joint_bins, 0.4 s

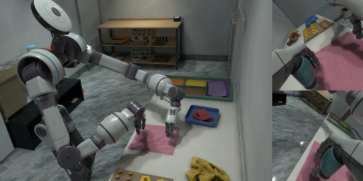R joints 40 29 -40 112 -119 80 145, 526 -7 59, 0 -2 -100, 8 100 -2, 37, tips 21 29 154, 30 87 155, 6 87 155. L joints 72 24 -66 73 89 -68 -58, 730 -19 59, 0 1 -100, 9 100 1, 38, tips 21 -28 153, 30 -87 155, 6 -88 155. Torso joints 530. Base. Camera 842 -1306 1024, -21 87 -45, 98 20 -7

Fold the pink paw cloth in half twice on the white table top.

122 127 126 120 124 119 120 76 128 128 128 128 128 128 128 128 128 122 124 128 119 126 133 119 56 128 125 127 128 131 127 128 130 128 128 128 128 128
